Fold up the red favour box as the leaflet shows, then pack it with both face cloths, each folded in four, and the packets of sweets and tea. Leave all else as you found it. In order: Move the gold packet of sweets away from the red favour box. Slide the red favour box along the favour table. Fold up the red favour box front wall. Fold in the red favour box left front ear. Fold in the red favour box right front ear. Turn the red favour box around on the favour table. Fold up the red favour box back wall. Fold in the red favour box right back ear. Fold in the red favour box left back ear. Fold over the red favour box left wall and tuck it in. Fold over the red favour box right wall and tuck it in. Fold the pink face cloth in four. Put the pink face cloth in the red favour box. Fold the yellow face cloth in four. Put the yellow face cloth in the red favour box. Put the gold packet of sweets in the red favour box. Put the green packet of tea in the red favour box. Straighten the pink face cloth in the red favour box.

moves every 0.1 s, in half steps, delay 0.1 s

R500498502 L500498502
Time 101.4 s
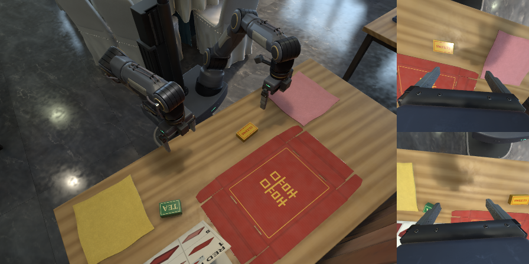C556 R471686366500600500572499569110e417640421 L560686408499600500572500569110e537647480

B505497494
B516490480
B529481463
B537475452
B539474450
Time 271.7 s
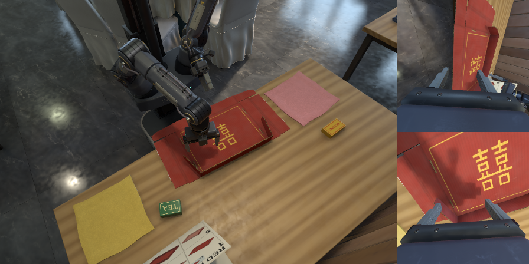C556 R489713372501600500597499524106e434636425 L498713450535564431529423444069e513617527

R478496500500468500500 L485504493498504498504
R482496498500474500500 L488504495
R486496497500482500500 L490502497
R492498499500490500500
L498500500498500500497
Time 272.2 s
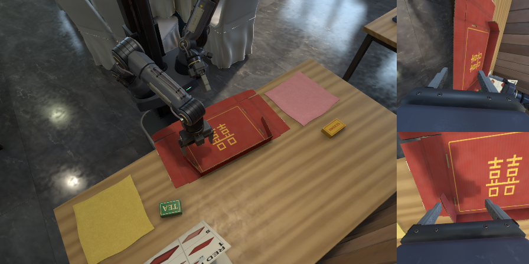C556 R484712371501600500589499545106e430635424 L495714449535562430527422444073e514618521

hold
R498498502
R498498502 L498498502500500500507
hold
hold
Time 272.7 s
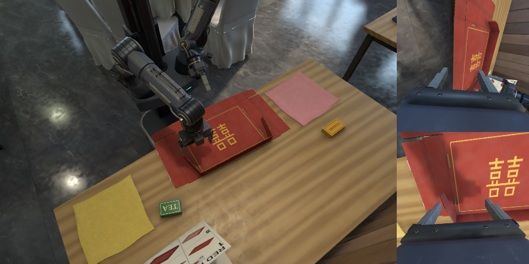C556 R484712371501600500589499546106e429634424 L495714449534562430528422444071e514618520

L500498500
hold
hold
hold
L500510496495498494503
L499520488487498491494
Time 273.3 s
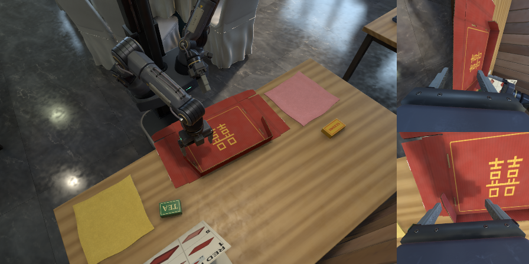C556 R484712371501600500589499546106e429634424 L495714448534562430528422444070e514618520

L498528480481498490494
L498530476477498490500
L496534476475498488500
L496532476475498486494
L500530478477498488494
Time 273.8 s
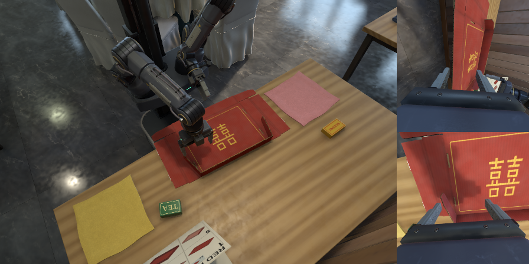C556 R484712371501600500589499546106e429634424 L495721443541547422521412458067e515629489

L504526478479498490500
L508520479487498493496
L508512479494500497500
L510506479496500498500
L512508479498500498500
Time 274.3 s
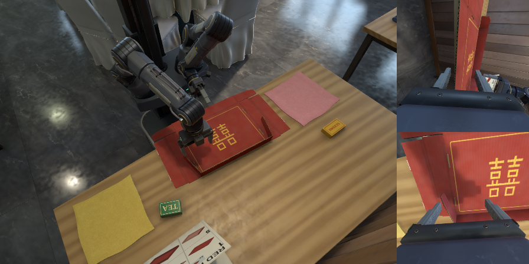C556 R484712371501600500589499546106e429634424 L496727437544532416515405472058e511644470

L512510477498500498500
L512508479
L511506485
L507504489498500498500
L503502494
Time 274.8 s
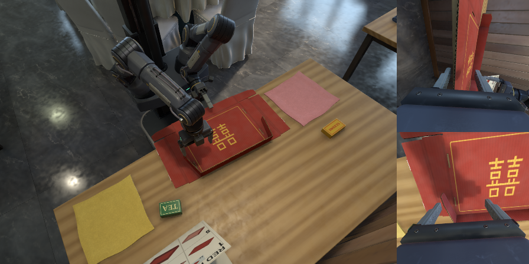C556 R484712371501600500589499546106e429634424 L499730432545530416514405473057e513646470

L500500498
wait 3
L498500502500500500460
L500500502500500500460
L500498502500500500460
hold
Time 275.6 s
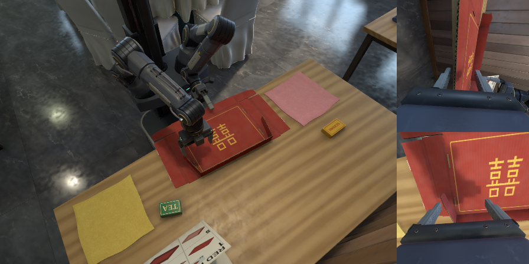C556 R484712371501600500589499546106e429634424 L499730431545530416514404474057e513647469

L498498502500500500460
L498500500500500500470
hold
hold
hold
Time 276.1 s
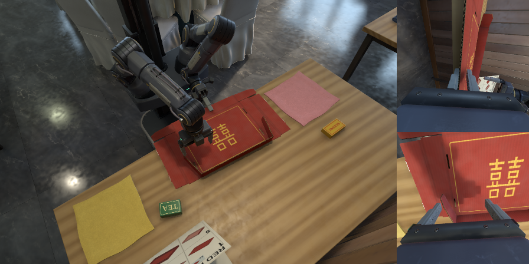C556 R484712371501600500589499546106e429634424 L499730431545530416514405474014e513647469

hold
hold
hold
L500496502509500505500
L500494504517500509500
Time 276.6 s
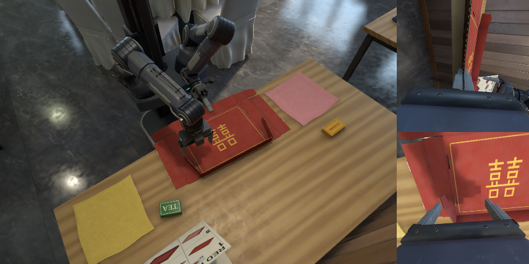C556 R484712371501600500589499546106e429634424 L499730430545528415513404475002e512647468

L500494504523500512500
L500496504528500516500
L500498502532500517500
L500498500534500517500
L500498500534500517500
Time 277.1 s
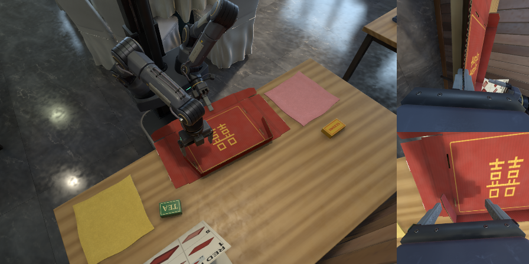C556 R484712371501600500589499546106e429634424 L500729431541547422522412458002e517635483

L502496500536500519500
L502496500538498519500
L500496500538498519500
L500498500536498519500
L500498498536500517500
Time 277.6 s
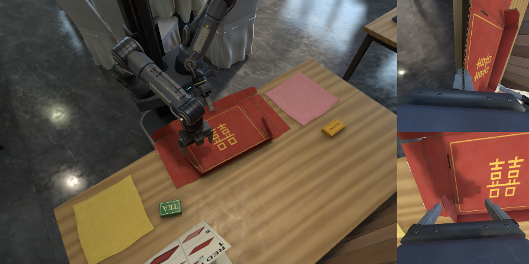C556 R484712371501600500589499546106e429634424 L500728430532573440534431436002e517625500

L502498498536500517500
L502498498536500517500
L502498498536500517500
L500498498536500519500
L500498498536500519500
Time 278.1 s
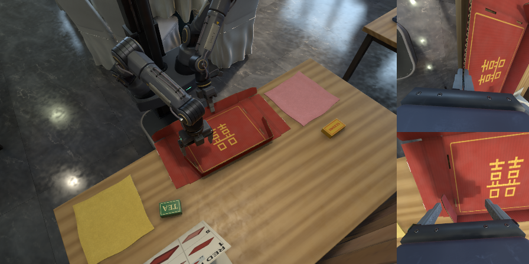C556 R484712371501600500589499546106e429634424 L500727429520591463542458420002e520625504

L500500498536500517500
L500500498534500517500
L500500498534500517500
L500500500527500514500
L498500500521500510500
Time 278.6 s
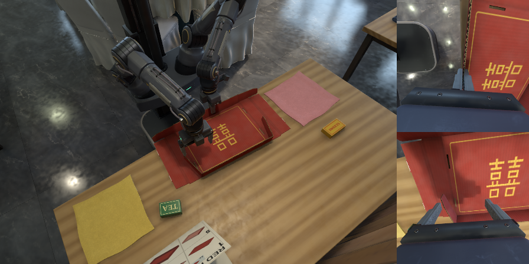C556 R484712371501600500589499546106e429634424 L501726427505599491547490412002e526632497

L498500502512500505500
hold
hold
R515506511
R532514521
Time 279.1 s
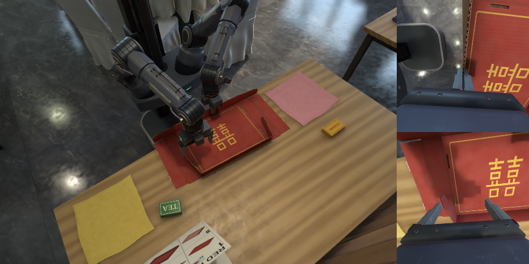C556 R484712371501600500589499546106e429634424 L501726427500600499547499412002e528635494

R553522533500498500500
R562524539
R562528541500498500500
R557530535
R541532526
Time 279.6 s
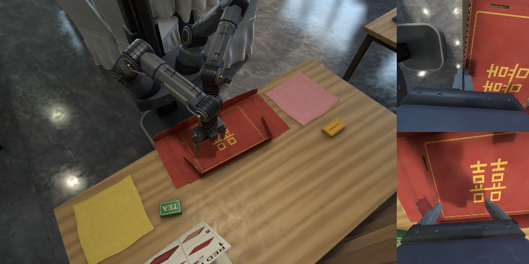C556 R498719380500600501588499547106e438638426 L501726427500600499547499412002e528635494

R524534518
R513534513
R511532509
R509526509
R505520508
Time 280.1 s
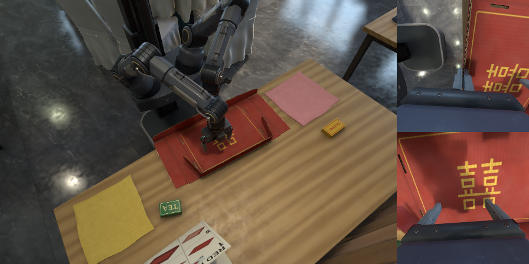C556 R504727383500600501588499547106e443642426 L501726427500600499547499412002e528635494

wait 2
R498498500
hold
R498500502
R498504502
R500510502
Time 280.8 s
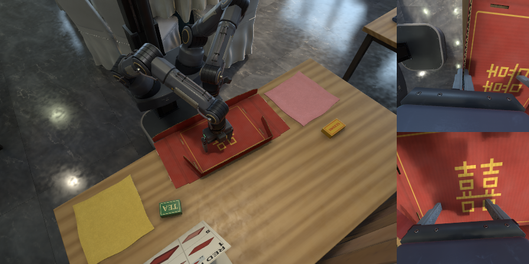C556 R505729384501600501588499547106e444643426 L501726427500600499547499412002e528635494

R500514500
R498514500
R498516500
R498518500
R498520500
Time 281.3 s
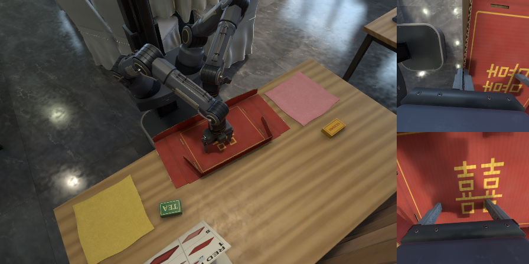C556 R505731384501600500588499547106e445644426 L501727427500600499547499412002e528635494

R498522500
R498524500
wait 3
R498522500
hold
hold
L500500500500500500500
hold
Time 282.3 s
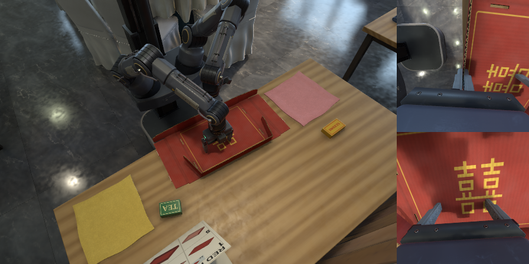C556 R505731384501600500588499547106e445644426 L501727427500600499547499412002e528635493

hold
hold
L500500500502500500540
L500500500500500500540
L500500500500500500540
L500498500500500500533
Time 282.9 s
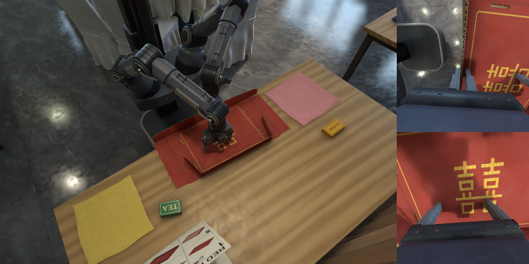C556 R505731384501600500588499547106e445644426 L501727427500600498547498412018e528635493

hold
hold
L502494502502500500500
L511484507504502500500
L521476510
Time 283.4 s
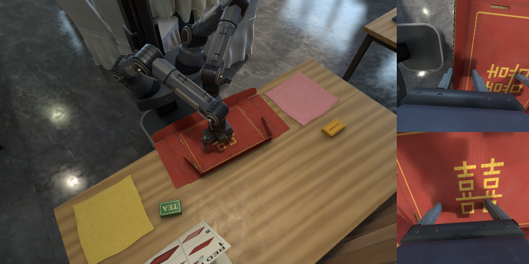C556 R505731384501600500588499547106e445644426 L501727428500600499547499412044e528635494

L527474510496500496500
L529478507489498493500
R496524502500498500500 L531484505487498491500
L532488499491500491500
L527492490
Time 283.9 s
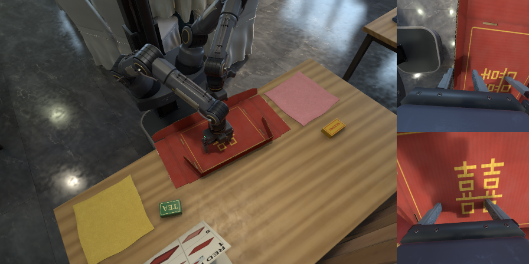C556 R505731384501600500588499547106e445644426 L508722430504600494547492412044e528632500

L518494482498500498500
L514498479
L512500477
L512504477
L512506477
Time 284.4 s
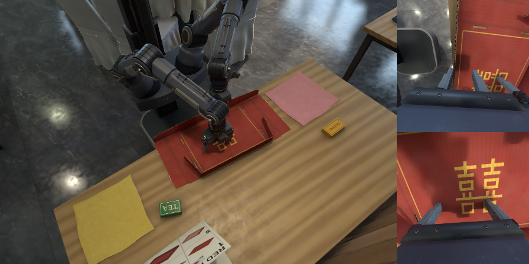C556 R505731384501600500588499547106e445644426 L512720426505600493547491412045e529632500

L512512477
L510516477
L510518479
L509518483
L507518485
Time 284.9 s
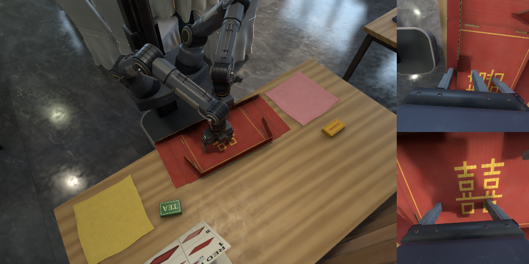C556 R505731384501600500588499547106e445644426 L514722421505600493547491412045e529635496

L503516488
L503516490
L501516494
hold
hold
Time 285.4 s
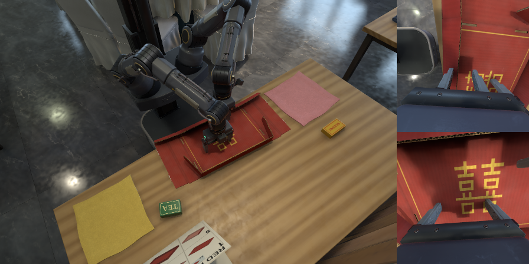C556 R505731384501600499588499547106e445644426 L515724419505600493547491412045e530637493

hold
L500512496
hold
hold
hold
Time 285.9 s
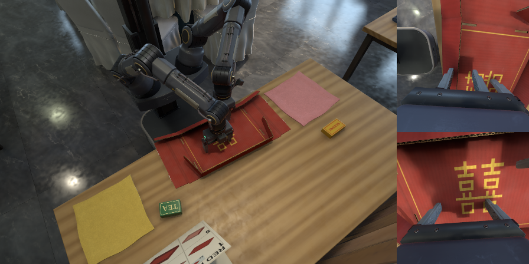C556 R505731384501600500588499547106e445644426 L515724419505600493547491412045e530637493

hold
hold
hold
hold
L498506500
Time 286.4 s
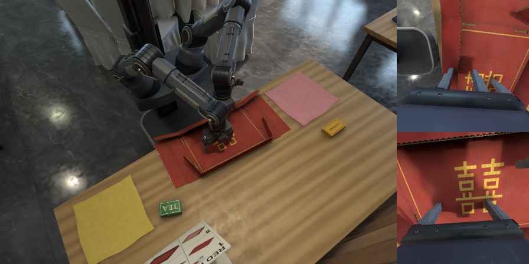C556 R505731384501600500588499547106e445644426 L515724419505600493547491412044e530637493

L496502502
L493494509
L491490513
L487488517
L488488519
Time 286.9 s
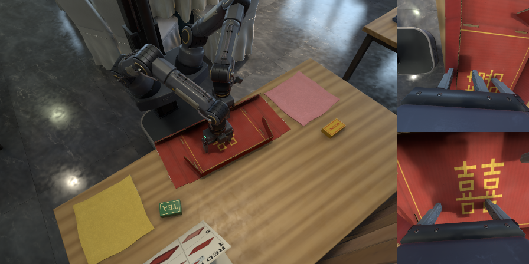C556 R505731384501600500588499547106e445644426 L514722421506600492547491412044e529635495

L486490521
L486494521
L486498523
L484502526
L482506528
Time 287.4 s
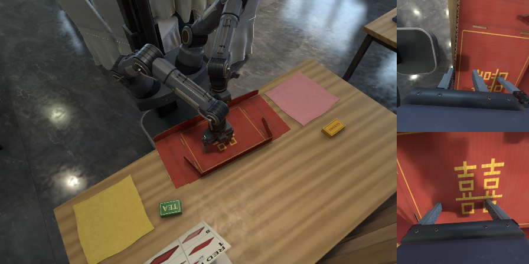C556 R505731384501600500588499547106e445644426 L511721427506600492547490412044e528632500

L483510530
L484510526
L490508521
L493504513
hold
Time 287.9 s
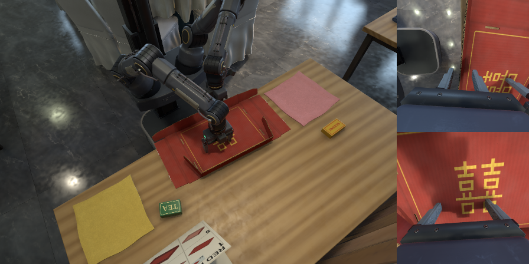C556 R505731384501600500588499547106e445644426 L508723433506599492547490412044e527630503

L498500500
hold
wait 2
L507494489500502500500
L514488479
L519488470
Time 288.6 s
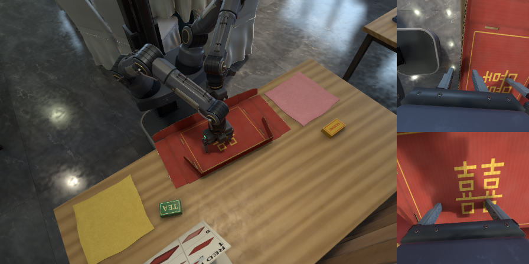C556 R505731384501600500588499547106e445644426 L508722432506600492546490412044e527630503

L517490468
L515494470e510516481
L514498473
L513504471
L513508469
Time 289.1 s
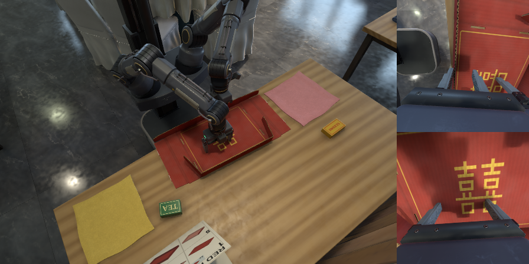C556 R505731384501600500588499547106e445644426 L512721425505600493546491412045e529633499

L514514473
L512518477
L510520481498500498500
L509522483
L507524485
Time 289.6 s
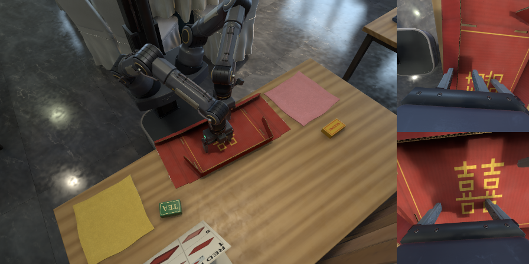C556 R505731384501600499588499547106e445644426 L515724419506600493546491412045e530637494

L507528485
R496526502 L507530487
L507532487
hold
hold
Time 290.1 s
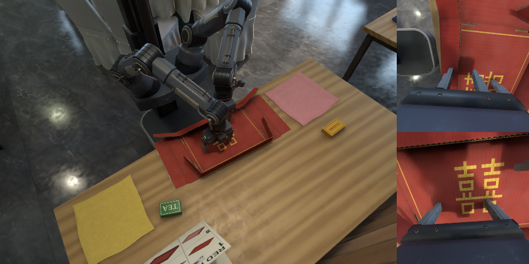C556 R505731384501600499588499547106e445644426 L516725418505600494546493411045e531638492

hold
hold
hold
hold
hold
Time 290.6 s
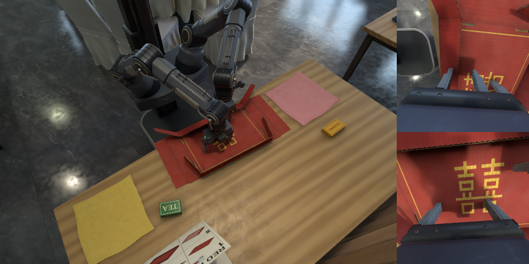C556 R505731384501600499588499547106e445644426 L516726418505600494546493411045e531639491

hold
hold
hold
L500508496
L498496500
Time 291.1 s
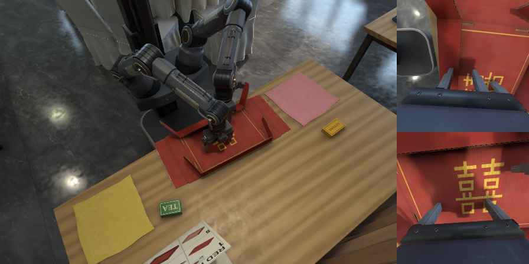C556 R505731384501600500588499547106e445644426 L516727418505600494546492411045e531639491

L497486506
L493480511
L491478515
L491480517
L488484521
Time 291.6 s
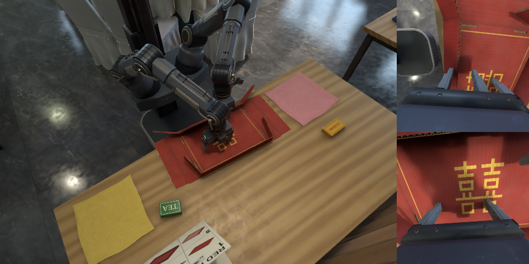C556 R505731384501600500588499547106e445644426 L515723420506600493546491412044e530636494

L484488526
L484492528
L484496528
L485502530
L483508532
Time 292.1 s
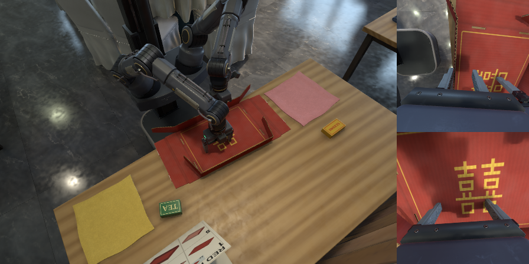C556 R505731384501600500588499547106e445644426 L511720427506599492546490412044e528632500

L486510527
L488512523
hold
hold
L500500500
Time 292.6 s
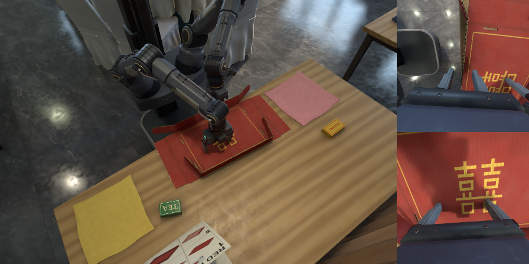C556 R505731384501600500588499547106e445644426 L509723432506599492546490412044e528630503

hold
L498500502
hold
L500494502502500502500
L501486506504500504500
L505474512507500505500
L507464513509500505500
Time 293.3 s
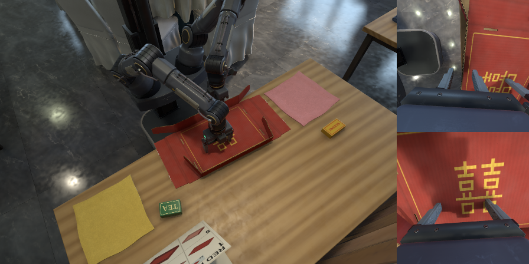C556 R505731384501600500588499547106e445644426 L509722433505600494546492412044e528630504

L514462519511500507496
L519468528509500505500
L530482539506500503494
L539494551502500502494
L545502558e505490560
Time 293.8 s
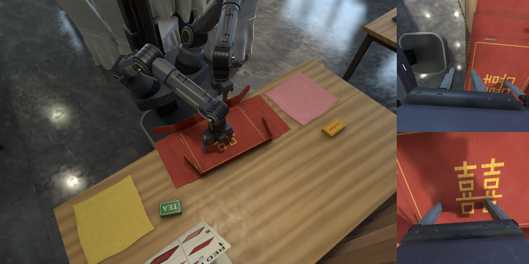C556 R505731384501600500588499547106e445644426 L513714439500600500546500411038e528628510

L548502562500500500494
L550500560
R496524502 L549500556500500500494
L549502554
L549502554502500498494
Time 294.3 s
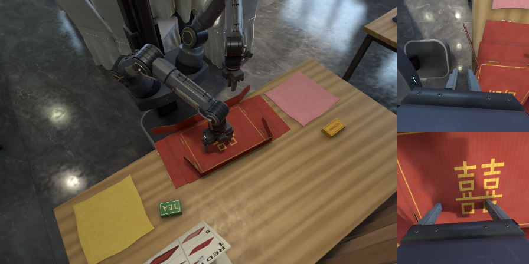C556 R505731384501600500588499547106e445644426 L526714454500600500546500411022e528624525

L538512545
L523526528500500500494
L509540513
L504546504500500500497
L500544502
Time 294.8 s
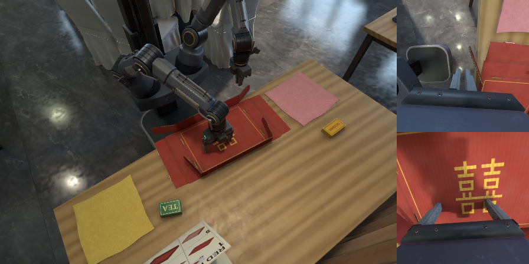C556 R505731384501600500588499547106e445644426 L534719463500600500546500411010e527624531

L498536500500500500497
L498522500
hold
hold
hold
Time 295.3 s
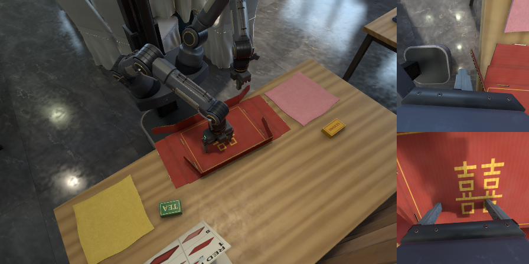C556 R505731384501600500588499547106e445644426 L535727463500600501546501411000e530626528

hold
hold
hold
L498500498
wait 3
L512500499
L524500496
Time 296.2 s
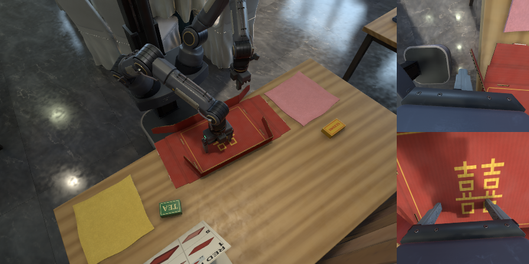C556 R505731384501600500588499547106e445644426 L535727463500600500546501411000e530626528

L533500491
L539500484
L542500478
L540500472
L537498465
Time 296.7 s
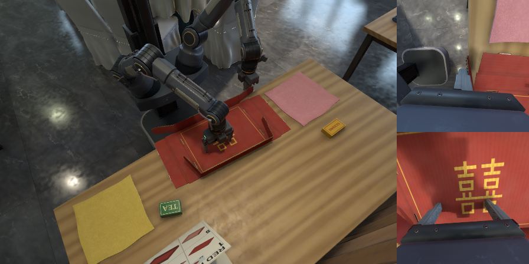C556 R505731384501600500588499547106e445644426 L544727459499600501546501411000e533629526

L532498459
L526498453
L518498450
L511500445
L501500440500500498500e516528454
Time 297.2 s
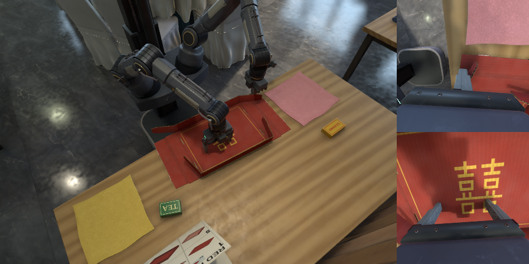C556 R505731384501600500588499547106e445644426 L551727448499600501546501411000e539634518

L490500439
L478498438
L469500443
L461500449
L458500460
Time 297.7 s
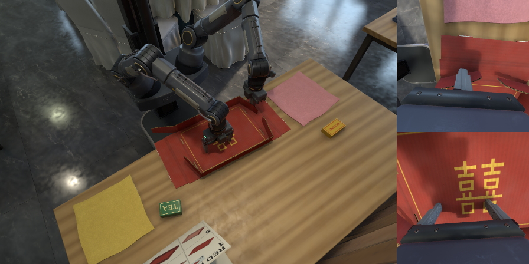C556 R505731384501600500588499547106e445644426 L547727433500600501546501411000e540640506

L455498468
L456500478
L457500486
L457500492
L455500496
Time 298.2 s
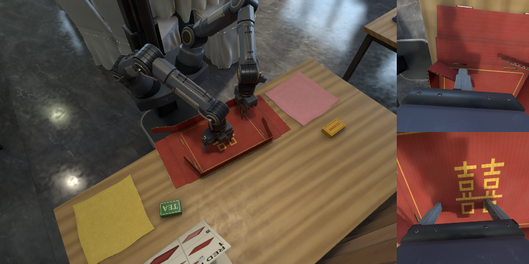C556 R505731384501600500588499547106e445644426 L536727427500600501546500411000e537640499

L456500500
L458500504
L466498507
L474500506
L486500503
